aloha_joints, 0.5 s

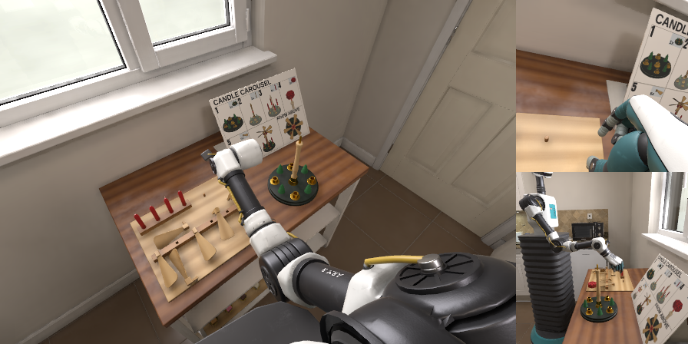R joints 27 -1 72 1 -60 20, 612 -199 905, 7 25 -97, 96 -26 0, 17, tips 15 25 124, 15 69 125, 6 44 74, -10 40 66, -22 39 60. Torso joints 461. Base. Head -28 49. Camera 61 -40 1560, 58 -31 -75, -47 -88 0
[0.476, -0.024, 1.264, 0.018, -1.049, 0.355, 0.17, 0.015, 0.025, 0.124, 0.015, 0.069, 0.125, 0.006, 0.044, 0.074, -0.010, 0.040, 0.066, -0.022, 0.039, 0.060, 0.461, 0.000, 0.000, 0.000, -0.487, 0.850]

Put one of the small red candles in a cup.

[0.474, -0.031, 1.268, 0.006, -1.052, 0.358, 0.18, 0.015, 0.024, 0.124, 0.015, 0.069, 0.125, 0.006, 0.043, 0.074, -0.010, 0.040, 0.066, -0.021, 0.039, 0.060, 0.461, -0.005, 0.026, 0.120, -0.486, 0.850]
